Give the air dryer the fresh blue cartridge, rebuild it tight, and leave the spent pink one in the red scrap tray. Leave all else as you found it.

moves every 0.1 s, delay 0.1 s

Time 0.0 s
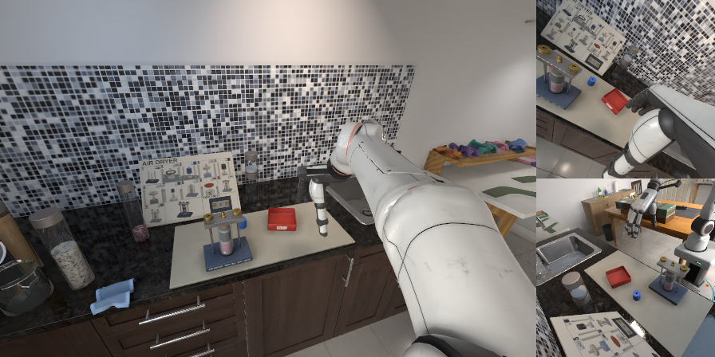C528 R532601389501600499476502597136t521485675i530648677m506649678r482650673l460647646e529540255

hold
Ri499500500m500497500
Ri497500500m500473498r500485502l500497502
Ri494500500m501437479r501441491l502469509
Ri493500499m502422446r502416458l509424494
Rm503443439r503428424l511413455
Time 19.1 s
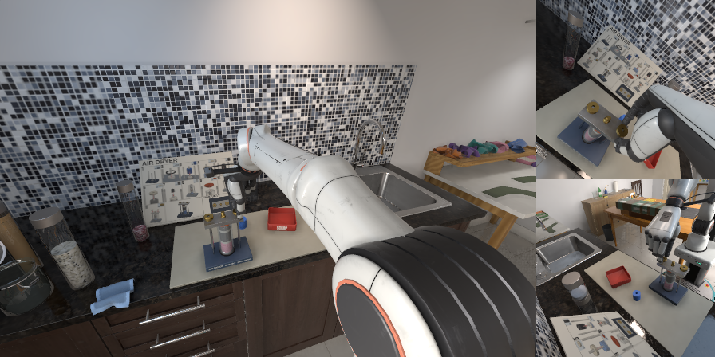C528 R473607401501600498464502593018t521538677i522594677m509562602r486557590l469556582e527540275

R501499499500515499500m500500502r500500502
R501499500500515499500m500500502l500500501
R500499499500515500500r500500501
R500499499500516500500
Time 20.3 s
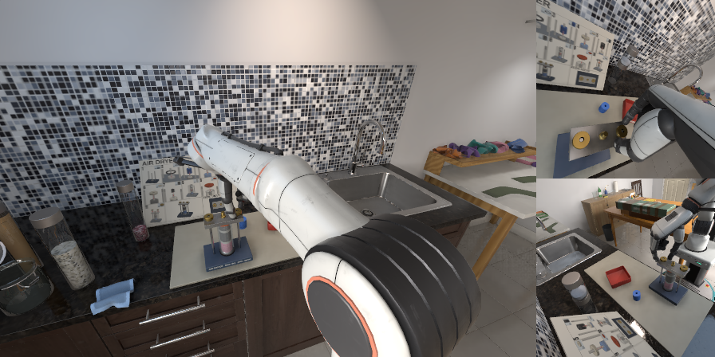C528 R474606401499600498540502592018t521538677i522595678m509561605r486557594l470556584e520542282

R501500499499518499500
R501500499499517499500
R501500499499516499500
R500500500499516500500
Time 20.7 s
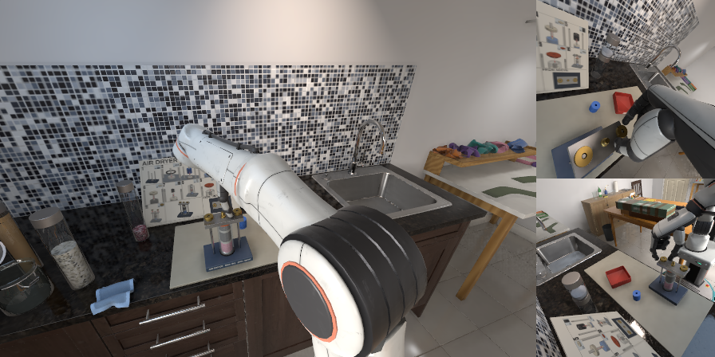C528 R474606401499600498561502579018t521538677i522595678m509561605r486557594l470556584e517543286

R500500499499516500500
R501500499499516499500
R501500499499516499500
R501501499498515500500
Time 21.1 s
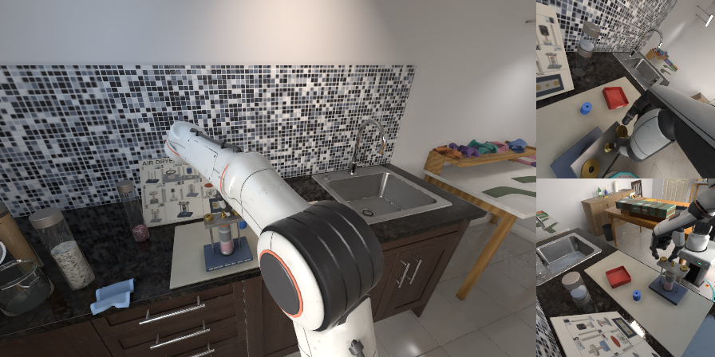C528 R474606401499600499581502559018t521538677i522595678m509561605r486557594l470556584e510547294

R501501499498514500500
R501500499499514500500
R501500499499515500500
R501500499499511500500
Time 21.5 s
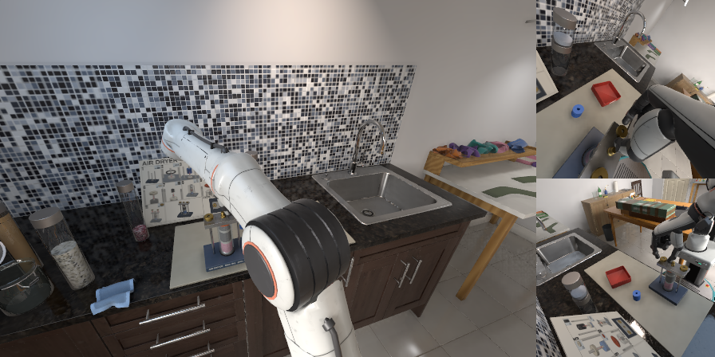C528 R474606401498600499592502539018t521539677i522595678m509561605r486557594l470556584e506551301

Rt500499500
Rt500498500
hold
hold
